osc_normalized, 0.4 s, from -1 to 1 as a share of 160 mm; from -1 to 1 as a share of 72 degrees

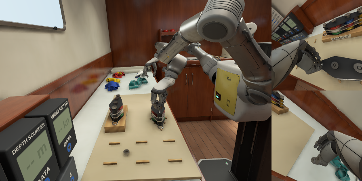R 501 -424 975, 0 0 -100, 100 0 0, 35, tips 14 25 134, 26 76 135, 7 76 135, -11 44 71. L 499 99 940, 0 0 -100, -82 -57 0, 17, tips 16 -33 134, 26 -66 135, 6 -66 135, -11 -46 61. Base. Camera 593 818 1269, 3 -95 -32, -100 -1 -6

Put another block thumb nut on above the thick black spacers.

[-0.002, 0.002, 0.002, 0.000, 0.000, 0.000, 0.33, 0.000, 0.000, 0.000, 0.000, 0.000, 0.000, 0.000, 0.000, 0.000, 0.000, 0.000, 0.000, 0.002, -0.007, -0.007, 0.000, 0.000, 0.002, 0.96, -0.006, 0.023, 0.005, 0.002, -0.017, 0.000, 0.001, -0.011, 0.004, 0.000, 0.000, 0.000, 0.000, 0.000, 0.000]
